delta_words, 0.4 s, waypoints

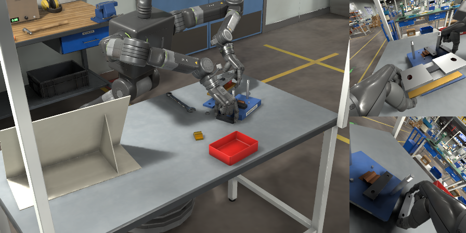R 176 890 1637, 0 100 0, 81 0 -59, 51, tips 15 2 125, 14 90 126, 6 45 63, -10 43 56, -22 42 50. L 223 870 1911, -25 91 -33, -80 0 60, 32, tips 16 -13 124, 14 -76 125, 6 -45 63, -10 -43 56, -22 -42 51. Base. Camera 909, -2 47 88, 100 4 0

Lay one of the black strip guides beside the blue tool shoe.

R up 2 tipaway 0 open 1t500499500i500501500m500500500r500500500l501500500 L up 1 close 15t502486498i502512498m500500500r500500500l500501501 B500500500
